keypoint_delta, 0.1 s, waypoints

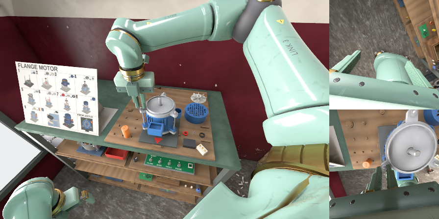R -87 280 333, 1 100 8, 100 -1 -4, 12. L -334 575 70, 0 100 0, 83 0 56, 110. Base. Head -34 43. Camera 1324, 0 68 74, 100 0 0

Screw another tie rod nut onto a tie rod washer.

R499499505502501507502501473 L501499500 B501500500 E502500
